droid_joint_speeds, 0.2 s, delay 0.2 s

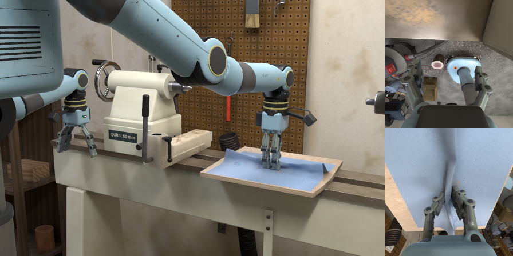R joints 53 10 32 6 -85 -99, 617 -347 937, 0 0 -100, -100 -1 0, 14. L joints 24 0 78 0 -102 0, 502 241 909, 0 0 -100, 0 -100 0, 104. Torso joints 604. Camera -486 -761 1297, 84 50 -22, 51 -86 0

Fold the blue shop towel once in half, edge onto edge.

[0.01, 0.00, -0.02, 0.00, 0.01, -0.02, 0.94, 0.00, 0.00, 0.01, 0.00, 0.00, 0.00, 0.00, 0.000]
